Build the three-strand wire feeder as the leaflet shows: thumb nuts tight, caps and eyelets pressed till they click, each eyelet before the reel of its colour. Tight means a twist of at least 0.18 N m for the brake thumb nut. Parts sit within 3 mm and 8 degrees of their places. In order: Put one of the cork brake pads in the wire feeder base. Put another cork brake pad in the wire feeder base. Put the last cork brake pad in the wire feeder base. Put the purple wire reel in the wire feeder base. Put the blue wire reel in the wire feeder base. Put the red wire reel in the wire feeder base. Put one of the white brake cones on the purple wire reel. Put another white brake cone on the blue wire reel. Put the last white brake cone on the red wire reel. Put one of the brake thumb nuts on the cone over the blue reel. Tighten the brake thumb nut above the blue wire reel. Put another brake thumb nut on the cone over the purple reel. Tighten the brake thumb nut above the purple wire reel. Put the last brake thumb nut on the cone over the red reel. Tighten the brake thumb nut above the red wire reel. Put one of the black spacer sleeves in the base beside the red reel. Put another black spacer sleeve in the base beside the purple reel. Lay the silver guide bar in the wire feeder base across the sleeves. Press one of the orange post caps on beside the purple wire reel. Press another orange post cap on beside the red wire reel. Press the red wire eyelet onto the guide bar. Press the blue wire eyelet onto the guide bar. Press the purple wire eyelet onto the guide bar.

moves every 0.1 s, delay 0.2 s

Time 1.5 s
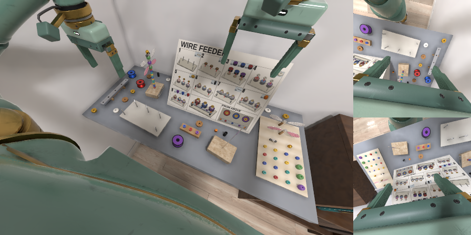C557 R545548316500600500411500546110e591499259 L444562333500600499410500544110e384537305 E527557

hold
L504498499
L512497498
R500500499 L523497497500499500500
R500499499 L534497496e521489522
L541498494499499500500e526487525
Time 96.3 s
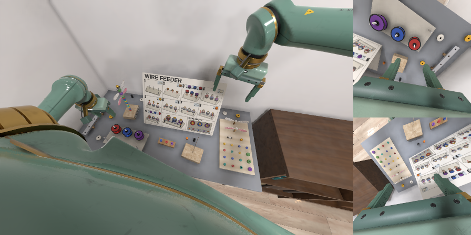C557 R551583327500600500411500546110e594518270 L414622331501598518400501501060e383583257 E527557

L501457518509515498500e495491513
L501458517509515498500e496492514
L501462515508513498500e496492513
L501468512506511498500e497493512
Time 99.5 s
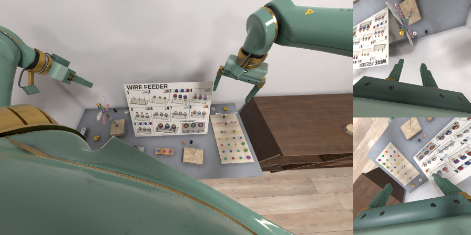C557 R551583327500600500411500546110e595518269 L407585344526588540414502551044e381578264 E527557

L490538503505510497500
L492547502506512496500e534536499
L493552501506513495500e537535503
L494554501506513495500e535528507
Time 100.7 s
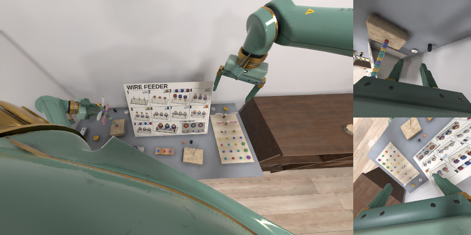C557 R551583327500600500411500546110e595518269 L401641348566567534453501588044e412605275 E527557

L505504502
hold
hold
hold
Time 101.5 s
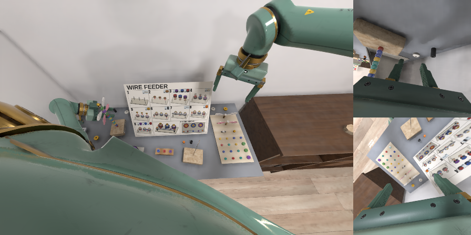C557 R551583327500600500411500546110e594518269 L405647351570565531459500591044e414605279 E527557

L500492504503502500500e463479483
L503498500500501499500e462475483
L503505495498499499500e466475486
L502510491497498499500e474478489
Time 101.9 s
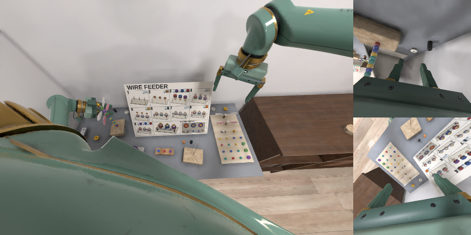C557 R551583327500600500411500546110e595519270 L405644353570564532462496592044e401599273 E527557

L500509491497498500500e482483493
L499505494e491491497
L500502498499499500500e497497499
hold
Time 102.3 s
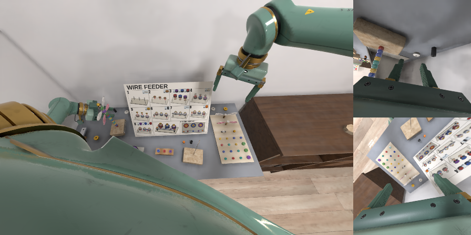C557 R551583327500600500411500546110e595518270 L405647350570565530460501591044e390589269 E527557

hold
hold
L505502504
L511506510501500500500
L518508515
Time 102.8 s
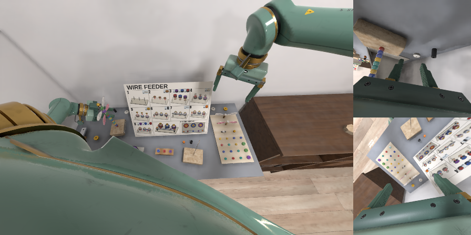C557 R551583327500600500411500546110e594518269 L405647350570565530459501591044e389589269 E527557

L522507517
L519504517500500500500
L514503513
L510505508
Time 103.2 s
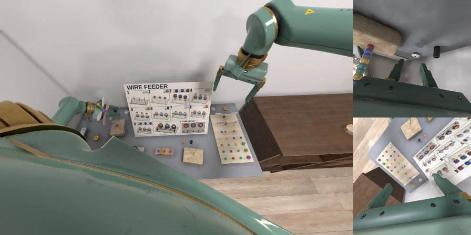C557 R551583327500600500411500546110e594518269 L412650356570564531459501591044e393591273 E527557

L508508505
L507509503
L506507502
L503504501
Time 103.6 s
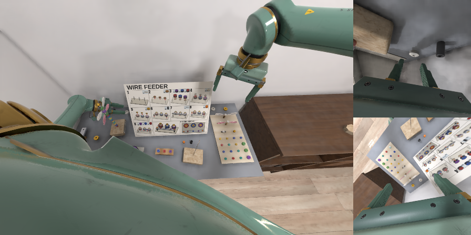C557 R551583327500600500411500546110e594518270 L417653360570564531459501591044e396593278 E527557

hold
L500499500
hold
hold
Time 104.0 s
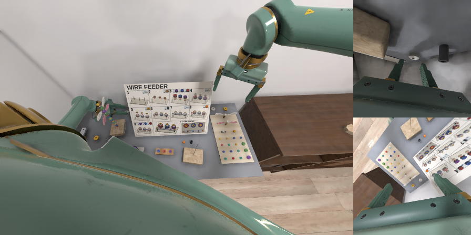C557 R551583327500600500411500546110e594518269 L419655361570564531459501591044e397594279 E527557

hold
L499504500
L498509500
L499510500
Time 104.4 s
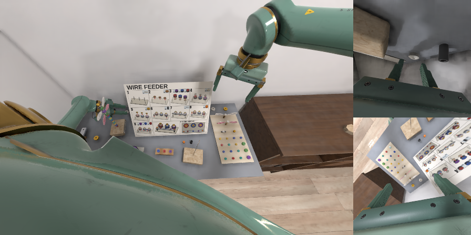C557 R551583327500600500411500546110e594518269 L419655361570565531459501591044e397594279 E527557

L500507499
L500504499
hold
L500501500
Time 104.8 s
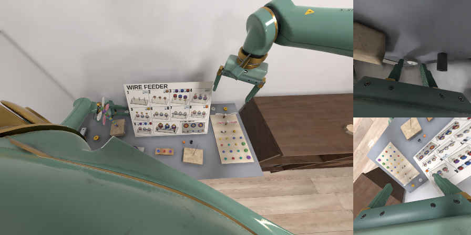C557 R551583327500600500411500546110e594518269 L418659361570564531459501591044e399595281 E527557

L500500500500500500460
L500500500500500500460
L500499500500500500473
hold
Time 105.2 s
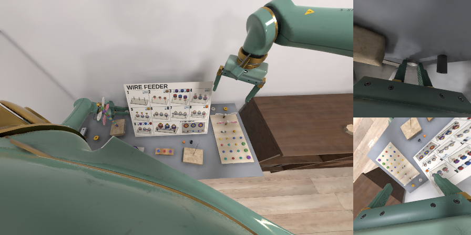C557 R551583327500600500411500546110e594518269 L418660361570564531459501591026e400595281 E527557

R500498500 L500498499
R500490499 L497493498500500501500
R499480499 L493486496
R499466500 L484478491499501503500
R499455500 L474471487498501504500
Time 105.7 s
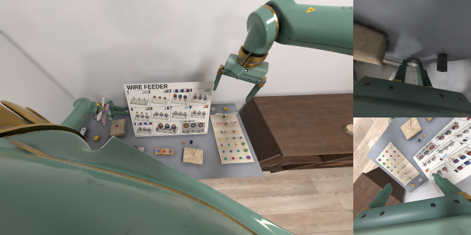C557 R551582327500600500411500546110e594517269 L418658361570565531459501591026e399595280 E527557

R499450499 L470464484497501505500
R500452499 L472463484497501504500
R500470499 L484475490498501502500
R500490499 L495491497
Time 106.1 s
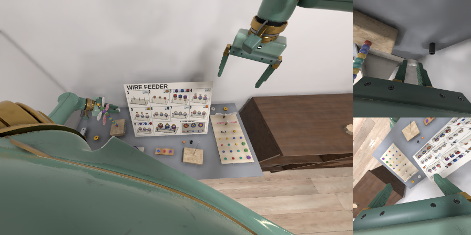C557 R551564327500600500411500546110e592507267 L408646356565570529460500591026e389587273 E527557

L500499500500500500500
L500500500
R500498499 L498496498
R501485499 L490478493500501501500
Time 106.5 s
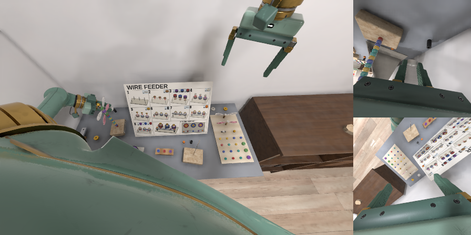C557 R550556327500600500411500546110e590503266 L404640353564572527460501592026e385583270 E527557

R502473499 L484458488499502503500
R502474498 L485447487499502502500
R501484498 L491445489500503500500
R500493499 L500446492500504499500
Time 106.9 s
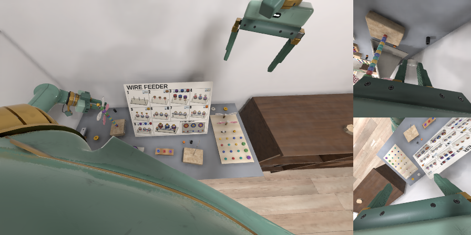C557 R551550327500600500411500546110e589500264 L400631351562574526461500592026e381578267 E527557

R500498500 L507446494500504497500
L513447496501504496500e494486498
L517448496501504495500e497493501
L522449494501504495500e498494501
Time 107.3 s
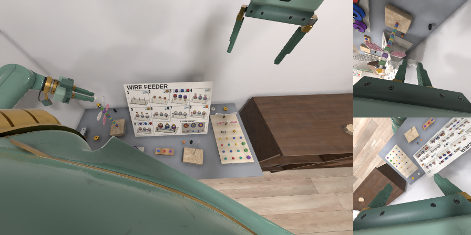C557 R551546326500600500411500546110e588498264 L399607347564573524465500594026e375567263 E527557

L527452491501505495500e500499501
L529464485501505495500e501503496
L529480478501504496500
L529499472
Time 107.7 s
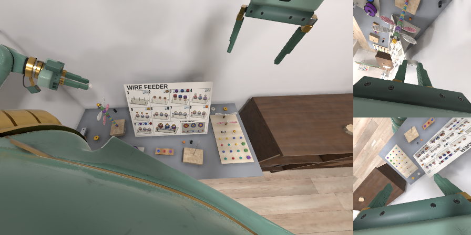C557 R551546326500600500411500546110e588498264 L408586345569569521470500595026e374565263 E527557

L528515468500502499500
L525527467499502500500
L522535467499501501500
L522539469499500502500
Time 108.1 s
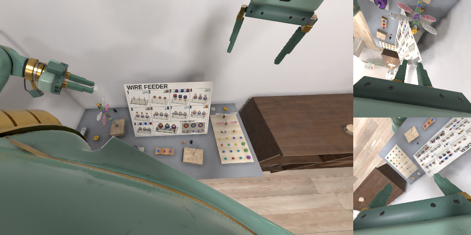C557 R551546326500600500411500546110e588498264 L420584334572567519474500597026e376570254 E527557

L524540471499500503500
L529538476499500504500e523523477
L535534481499499505500e523523484
L541526491498497506500e518520496
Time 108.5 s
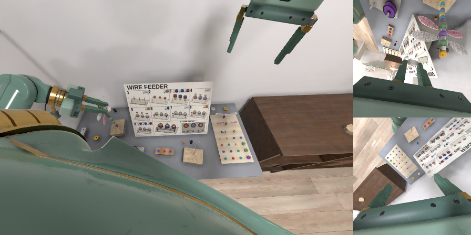C557 R551546326500600500411500546110e588498264 L430601320570569518474501597026e384580241 E527557

L544516501498497506500e507513512
L545504513498497506500
L545494522498496505500
L544486528499495505500
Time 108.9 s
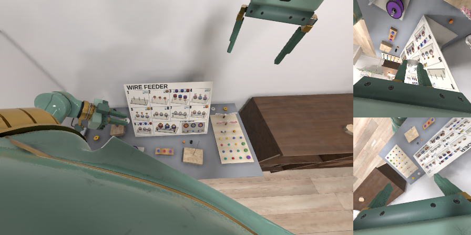C557 R551546326500600500411500546110e588498264 L447613316564575518471501596026e391588239 E527557

L543481531499496505500e497495579
L541481531498496506500e503488584
L538483530497496507500e511482583
L532487527497496507500e519482571
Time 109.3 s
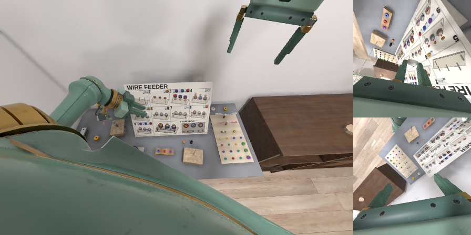C557 R551546326500600500411500546110e588498264 L467609327556580520466501594026e389589268 E527557

L526491523497496508500e525486557
L517496515496497509500
L510499508497499508500
L504500504498500505500
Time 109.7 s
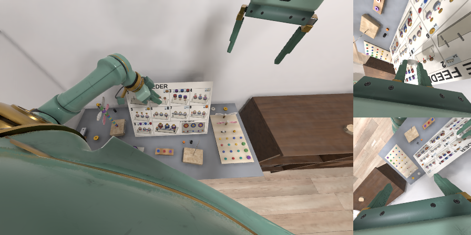C557 R551546326500600500411500546110e588498264 L482603338545587519460500592026e396582298 E527557

hold
hold
hold
hold
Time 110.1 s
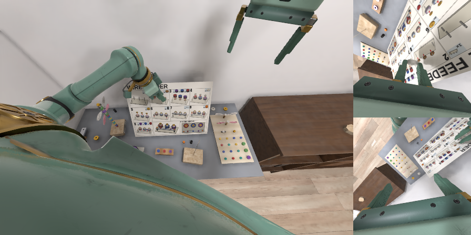C557 R551546326500600500411500546110e588498264 L485603341538591517460500591026e402580306 E527557

hold
hold
R500499499
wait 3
B497499502
B489495509
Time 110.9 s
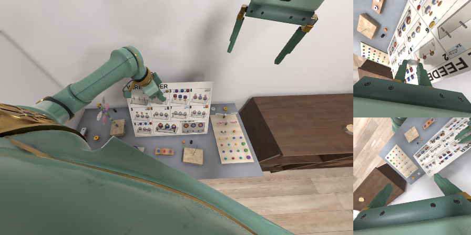C557 R551546326500600500411500546110e588498264 L485603341538591517460500591026e402580306 E527557

R500499498 B478489520
B467483530
B458478537
B453476542
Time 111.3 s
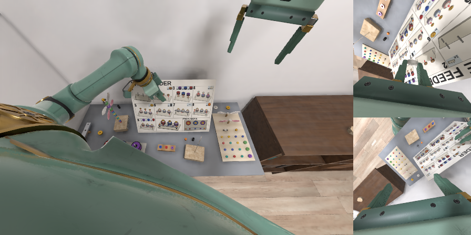C558 R551546326500600500411500546110e588498264 L485603341538591516460501591026e403580308 E527557

B451475544
B452475543
B455476540
B462480534
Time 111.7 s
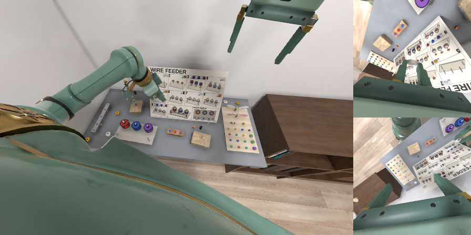C557 R551546326500600500411500546110e589498265 L485603341538591517460500591026e403580311 E527557

B471486525
B483492515
B493497508
B494498515
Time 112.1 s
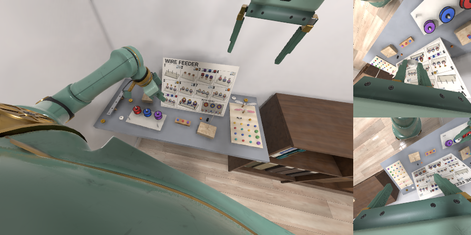C557 R551546326500600500411500546110e588498265 L485603341538591517460500591026e402580309 E527557

B489496532
B485494547
L498498496 B482492557
B481492559
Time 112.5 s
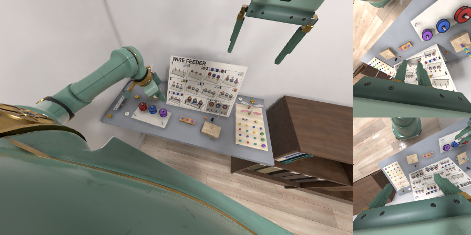C558 R551546326500600500411500546110e587498263 L484604340538591516460501591026e401580305 E527557

B482493554
B486495542
B492497526
hold
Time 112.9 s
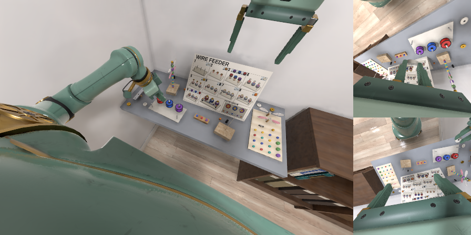C557 R551546326500600500411500546110e589498263 L485603341538591517460500591026e403580309 E527557

hold
hold
hold
hold
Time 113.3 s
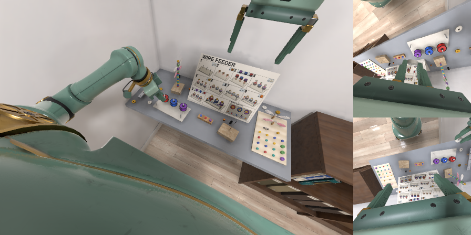C557 R551546326500600500411500546110e588498264 L485603341538591517460500591026e402580306 E527557

B501500501
B503499504
B506497509
B510496514
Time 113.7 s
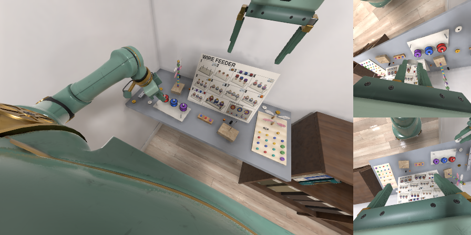C557 R551546326500600500411500546110e588498264 L485603341538591517460500591026e402580306 E527557

B513496519
B516495524
B519493528
B522492532
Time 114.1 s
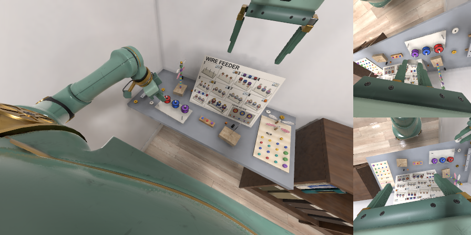C557 R551546326500600500411500546110e587498262 L485603341538591517460500591026e402580307 E527557

B524491535
B526491537
B528491540
B528491541
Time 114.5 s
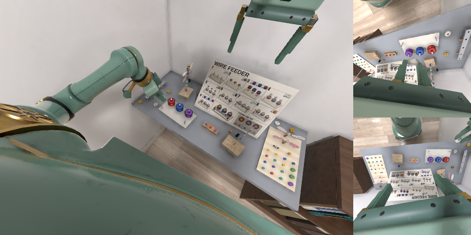C557 R551546326500600500411500546110e587498262 L485603341538591517460500591026e402580307 E527557

B528490541
B529490541
B528490540
B527491539
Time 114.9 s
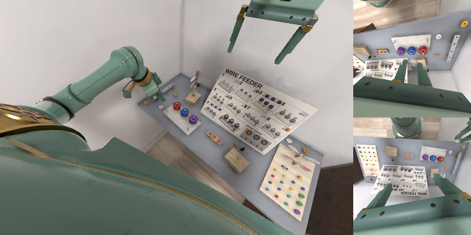C557 R551546326500600500411500546110e588498264 L485603341538591516460500591026e402580306 E527557

B526492537
B524492534
B521492531
B518493528
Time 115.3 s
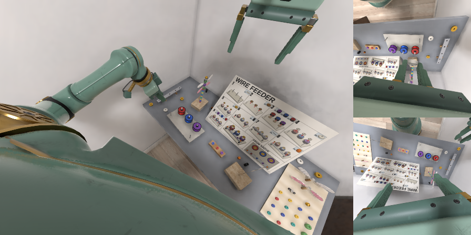C557 R551546326500600500411500546110e587498262 L485603341538591517460500591026e402580306 E527557

B516494523
B513496518
B509497514
B506498509
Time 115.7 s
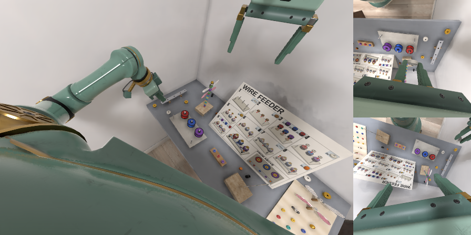C557 R551546326500600500411500546110e587498263 L485603341538591517460500591026e402580306 E527557

hold
hold
hold
hold
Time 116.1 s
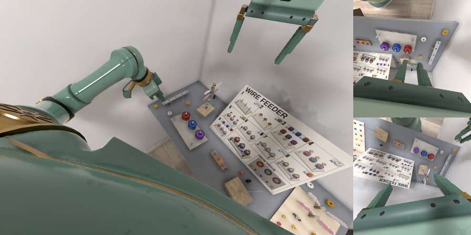C557 R551546326500600500411500546110e588498264 L485603341538591516460500591026e402580306 E527557

hold
L505501496501500498500
L510504491502500496500
L519511486502500494500
L528519483503500493500
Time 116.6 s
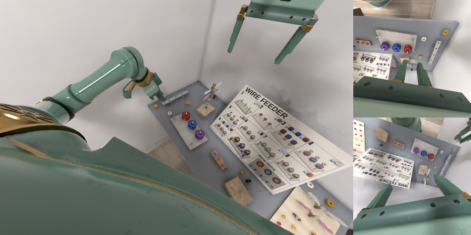C557 R551546326500600500411500546110e588498264 L485604340539590517460500591026e402581306 E527557

L534525480504500492500e522537475
L536528478504500492500e524539468
L536529477504500492500
L536528476504500491500
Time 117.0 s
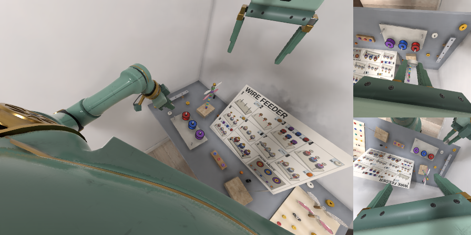C557 R551546326500600500411500546110e588498264 L497611333548585520460501592026e408592299 E527557

L538528476504500491500
L538527476504500491500
L537527478504500491500
L535527483504500491500
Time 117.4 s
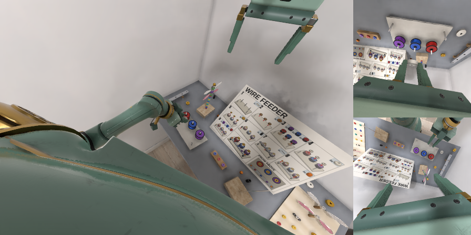C557 R551546326500600500411500546110e588498264 L513624323558578525460501592026e418605284 E527557

L531526490503500492500
L526522496503500494500
L518515501502500496500
L511508503501500497500
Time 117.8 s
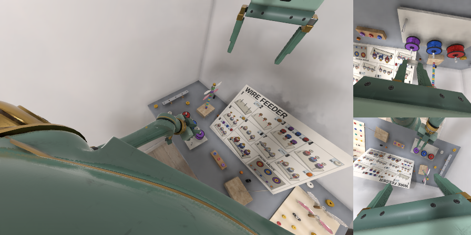C557 R551546326500600500411500546110e588498264 L528636316567568528460501592026e426611273 E527557

L505503502
L501501500
hold
hold
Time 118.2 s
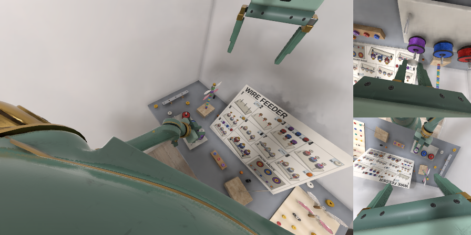C557 R551546326500600500411500546110e588498264 L534640317570565529460501592026e429612272 E527557

L499501500
L498502501
L498502501
L498501501
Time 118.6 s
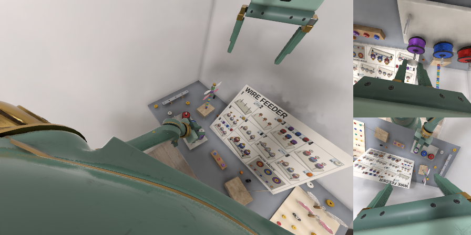C557 R551546326500600500411500546110e588498264 L534641317570565529460501592026e429612272 E527557

L499501501
L499502501
L500502500
L500502500
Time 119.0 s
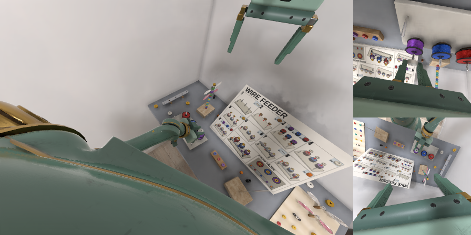C557 R551546326500600500411500546110e588498264 L533642318570565529460501592026e429612272 E527557

L500502500
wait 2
L500500500
L500499499
hold
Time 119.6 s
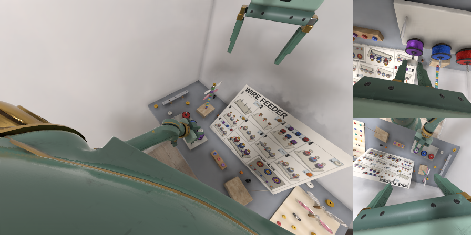C557 R551546326500600500411500546110e588498264 L533642318571564529460501592026e428612272 E527557

L500499498
hold
L500501499
L500502500
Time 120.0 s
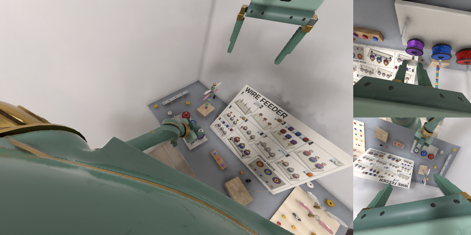C557 R551546326500600500411500546110e588498264 L533642317570565529460501592026e429612272 E527557

L500502500
hold
hold
hold
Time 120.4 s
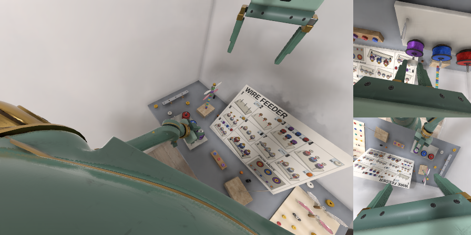C557 R551546326500600500411500546110e588498264 L533643317570565529460501592026e429612272 E527557

L499504500
L500509500
L500510499
L500509499
L500507499
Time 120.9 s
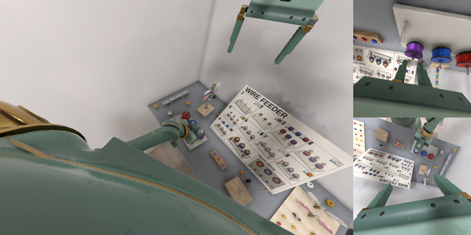C557 R551546326500600500411500546110e588498264 L533645317570565529460501592026e429612272 E527557

L500504499500500500514
L500502499500500500512
hold
hold
